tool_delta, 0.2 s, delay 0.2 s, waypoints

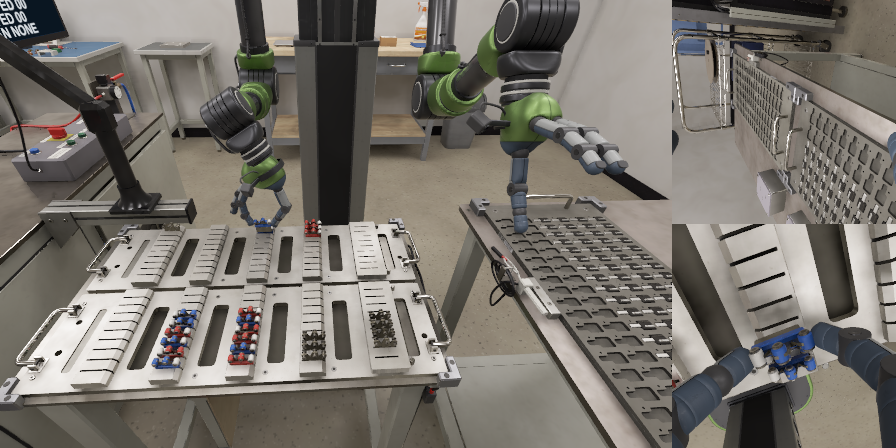R -158 434 589, -13 99 -1, -98 -13 16, 59, tips 0 -27 146, 12 25 150, -12 74 147. L 272 209 334, 6 47 -88, -3 88 47, 126, tips 0 75 145, 12 -74 147, -12 -74 147. Base. Camera 512, 1 61 80, 100 -2 0

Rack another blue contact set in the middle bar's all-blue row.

R499499508500500501496t500502500i500496499m500500500 L501500500499500501500i500500500m500500500 B500500500
